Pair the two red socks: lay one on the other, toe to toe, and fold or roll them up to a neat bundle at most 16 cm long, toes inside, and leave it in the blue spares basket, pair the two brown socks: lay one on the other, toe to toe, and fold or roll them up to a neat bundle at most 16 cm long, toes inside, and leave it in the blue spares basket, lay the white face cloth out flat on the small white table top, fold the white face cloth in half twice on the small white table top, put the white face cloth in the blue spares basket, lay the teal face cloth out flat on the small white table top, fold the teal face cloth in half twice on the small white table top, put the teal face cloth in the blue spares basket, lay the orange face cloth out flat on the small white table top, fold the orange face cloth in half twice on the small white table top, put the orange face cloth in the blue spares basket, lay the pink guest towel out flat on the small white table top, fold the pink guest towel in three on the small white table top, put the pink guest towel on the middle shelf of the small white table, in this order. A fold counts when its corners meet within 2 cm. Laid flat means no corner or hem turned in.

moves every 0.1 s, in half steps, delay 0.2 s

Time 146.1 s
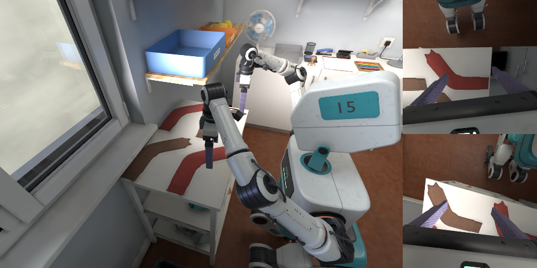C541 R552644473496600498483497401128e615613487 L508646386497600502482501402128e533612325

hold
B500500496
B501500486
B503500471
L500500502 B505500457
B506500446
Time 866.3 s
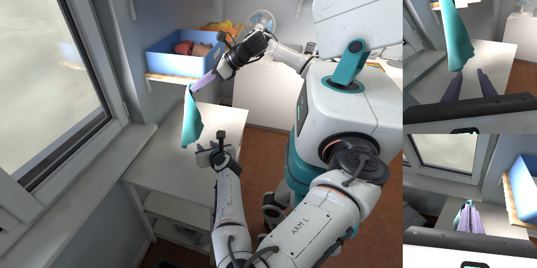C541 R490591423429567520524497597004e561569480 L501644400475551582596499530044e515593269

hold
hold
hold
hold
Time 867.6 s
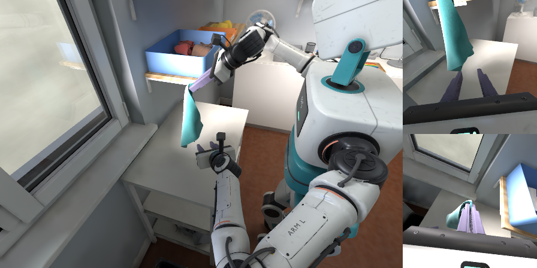C541 R489591423434569531518474595004e560561475 L501646401475550583596499529044e515597270

R498500504524490482500
R498500504522490480500e501468472
R496500504522490480500e503464470
R498500504522490480500
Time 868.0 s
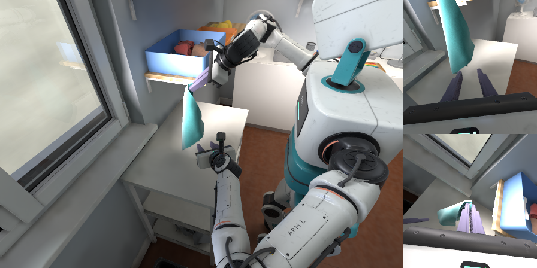C541 R488591424441571540506455589004e559554469 L501646401475550583596499529044e515597270

R500502504520488478500
R500502504518488478500e499480476
R500500502516490484500e505474476
R498500500511492489500
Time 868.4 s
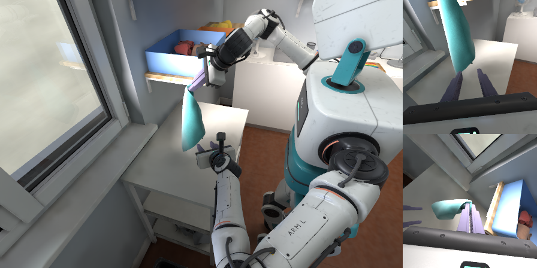C541 R487592424450573547491441581004e558549463 L501646401475550583596499529044e515597270

R498500500505496492500
Re502494496
hold
hold
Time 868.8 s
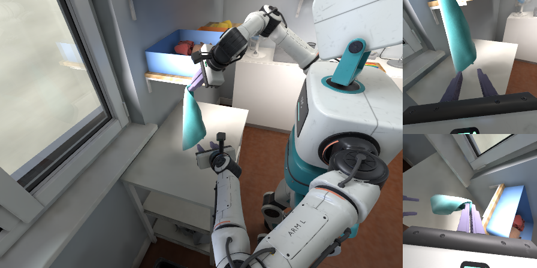C541 R487592424454573550480437575004e559546459 L501646401475550583596499529044e515597270

hold
hold
hold
hold
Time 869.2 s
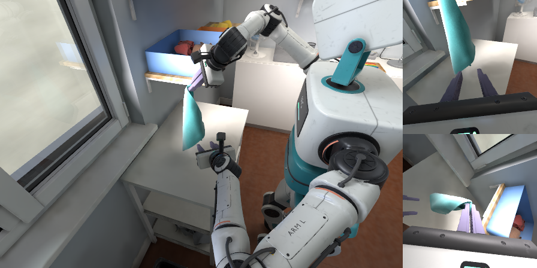C541 R487592424454574550480437575004e559545459 L501646401475550583596499529044e515597270

hold
hold
hold
R500500500496506504500
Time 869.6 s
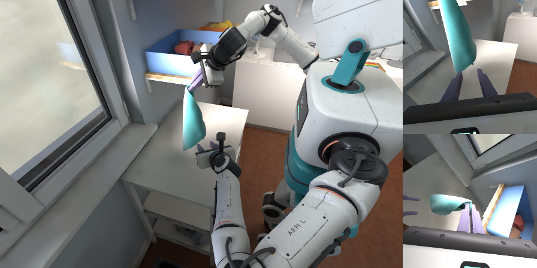C541 R487592424454574550480437575004e559545459 L501646401475550583596499529044e515597270

R500500500491514505500
R500498502485520506500
R500498502483524510500
R502498504481526512500
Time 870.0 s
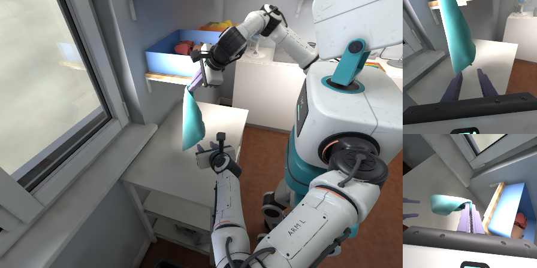C541 R487592424455574550485439578004e559545459 L501646401475550583596499529044e515597270

R500498504481528510500
R500498504481528510500
R500500502481526510500
R502500502483526510500
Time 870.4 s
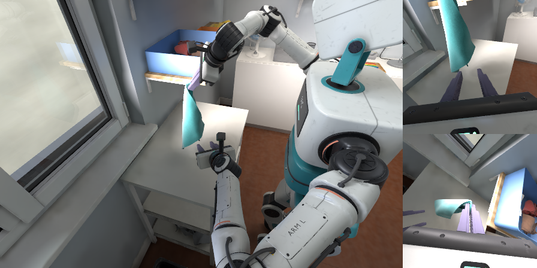C541 R487591426459578548506450587004e559546459 L501646401475550583596499529044e515597270

R502500502483528510500e506490499
R502498502483528510500e511480495
R500496504483528510500
R500498504481528508500
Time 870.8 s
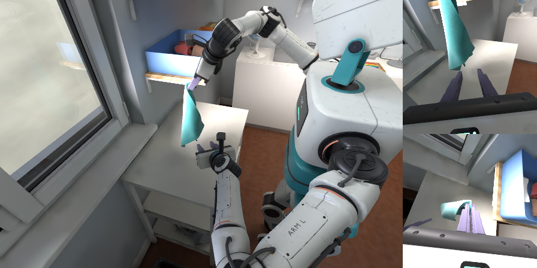C541 R487591427462581545527463589004e559546460 L501646401475551583596499529044e515597270

R500500504481528508500
R502500502483528508500
R502498502485530508500
R502498502485530508500
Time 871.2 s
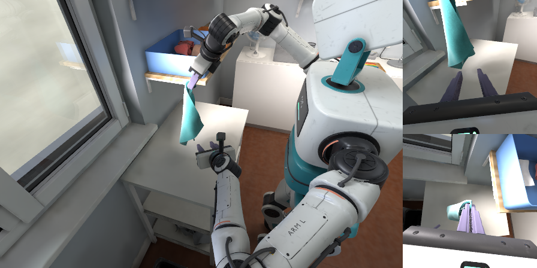C541 R487590428466585541548478585004e560545460 L501646401475550583596499529044e515597270

R502500502485528508500
R502500502485528508500
R502500502485530508500
R502500502485530508500
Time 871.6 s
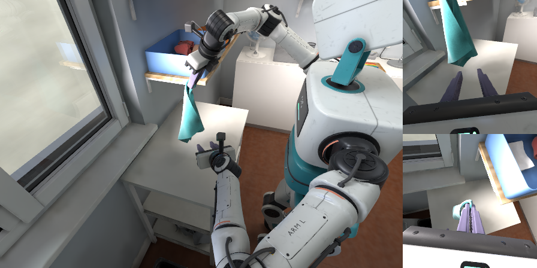C541 R488590429469587538567491574004e559545460 L501646401475550583596499529044e515597270

R502500500485530508500
R502500500485530506500
R502500500485530506500
R502500500485530506500
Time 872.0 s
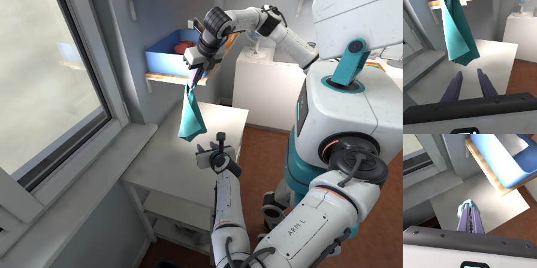C541 R489590429472589535582504557004e559546461 L501646401475550583596499529044e515597270

R504500500485530506500
R504500502487530507500
R502500502487530507500
R502500500489526505500
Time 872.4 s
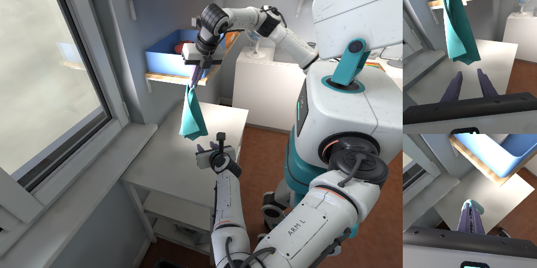C541 R489590430475592531592513536004e559546461 L501646401475550583596499529044e515597270

R502500500494518503500e504494498
R502500500496508502500
hold
hold
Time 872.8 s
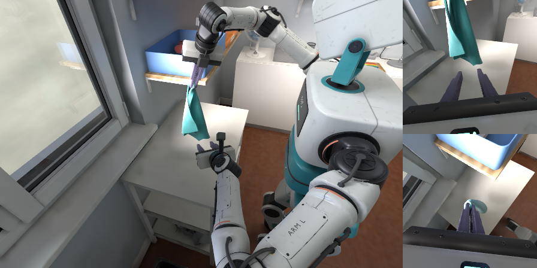C541 R490591430477593528597519517004e559546461 L501646401475550583596499529044e515597270

hold
hold
hold
hold
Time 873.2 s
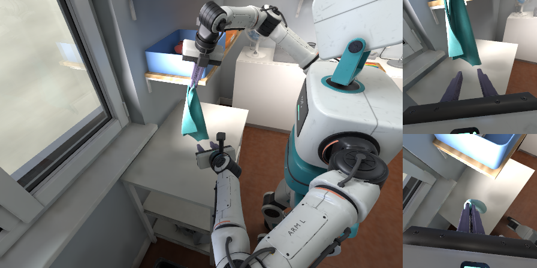C541 R490591430477593528597519516004e559546461 L501646401475550583596499529044e515597270

hold
hold
hold
hold
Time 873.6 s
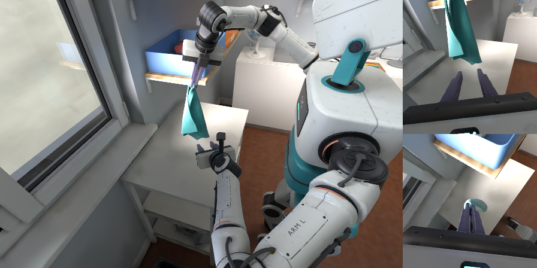C541 R490591430477593528597519516004e559546461 L501646401475550583596499529044e515597270

hold
hold
hold
hold
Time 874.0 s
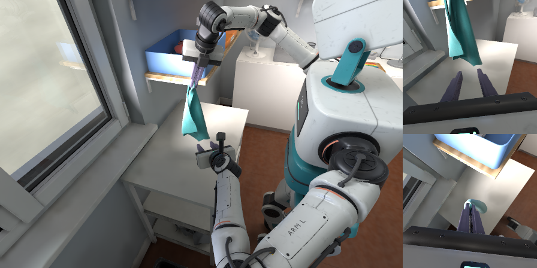C541 R490591430477593528597519516004e559546461 L501646401475550583596499529044e515597270

hold
hold
hold
hold
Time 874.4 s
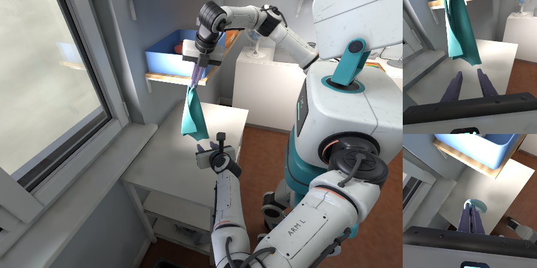C541 R490591430477593528597519516004e559546461 L501646401475550583596499529044e515597270

hold
hold
hold
hold
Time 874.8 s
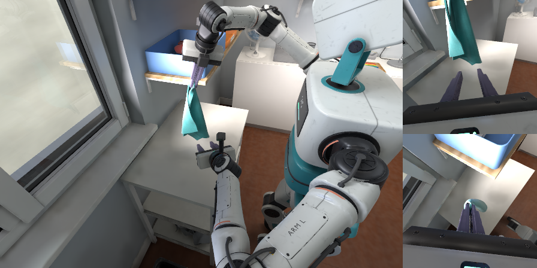C541 R490591430477593528597519516004e559546461 L501646401475550583596499529044e515597270

hold
hold
hold
L500498502
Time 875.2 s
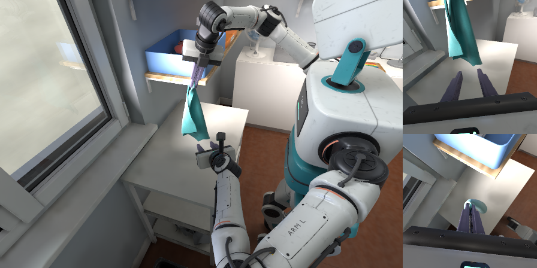C541 R490591430477593528597519516004e559546461 L501646401475550583596499529044e515597270

L495486513496494498500e488502517
L489470527492486497497e474500539
L486456539487480495507e459488564
L481448544485476494500e451472581
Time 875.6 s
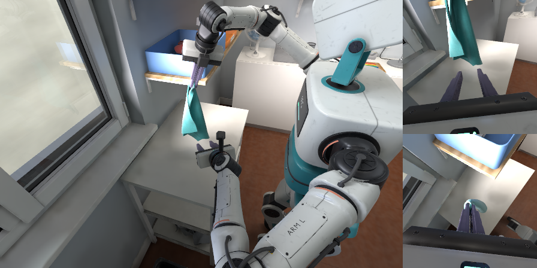C541 R490591430477593528597519516004e559546461 L501645402474552582595499531044e514597271

L482456536487480495500e460462574
L487468525492486497500e476468556
L493480511496492498500e489482529
R500500498 L498494504
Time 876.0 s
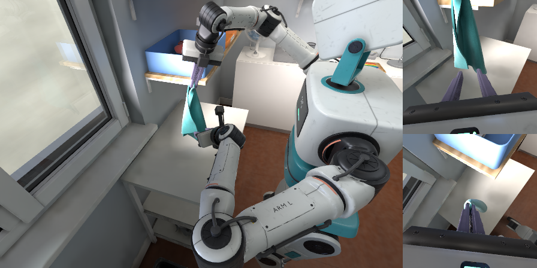C541 R490591430477593528597519516004e559546461 L497635411464561571589499545041e505591287

hold
hold
hold
hold
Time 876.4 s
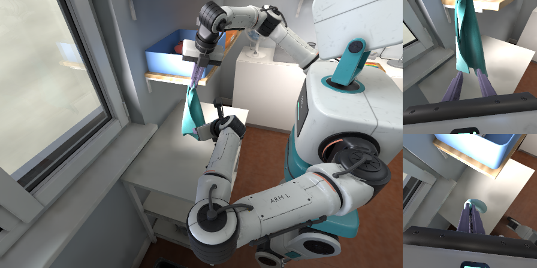C541 R490591430477593528597519516004e559546461 L496633412462562569587499549041e503589290

hold
hold
hold
hold
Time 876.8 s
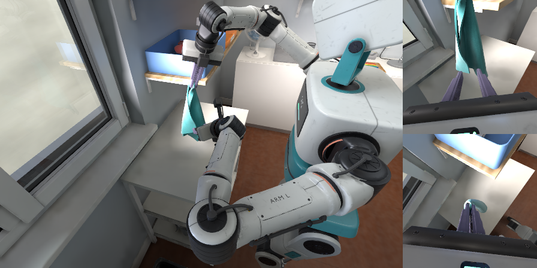C541 R490591430477593528597519516004e559546461 L496633412462562569587499549041e504589290

hold
hold
hold
hold
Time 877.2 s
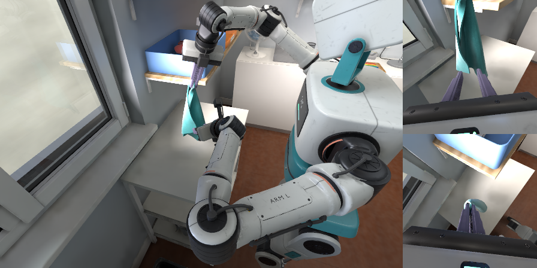C541 R490591430477593528597519516004e559546461 L496633412462562569587499549041e504589290

hold
hold
hold
hold
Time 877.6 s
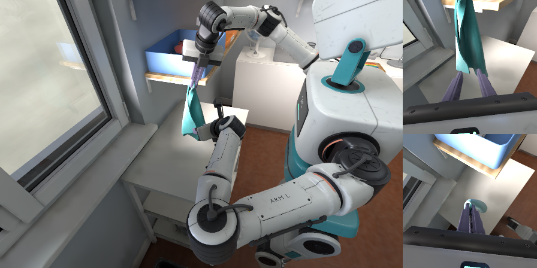C541 R490591430477593528597519516004e559546461 L496633412462562569587499549041e504589290

hold
R500500500500508502500 L500498500500492500500
R502500500500514502500 L498498500498484500500
R502500500498518502500 L496496500496476498500
R502500500498522502500e500488482 L496494500496472498500
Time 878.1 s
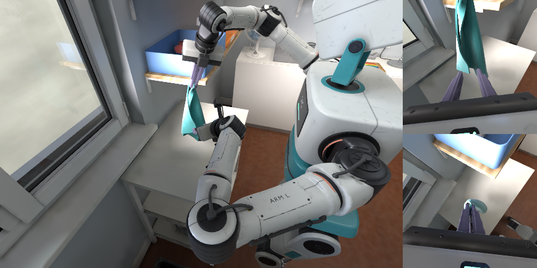C541 R490591430477593528597520514004e559546461 L496633412461562568586499551041e503590291

R502500498498524502500e504480478 L496494502496470498500
R502498498498524502500 L496492502496470498504
R502500498496524502500 L496492500496470498500
R502502500496524502500e502490484 L496496500496470498500
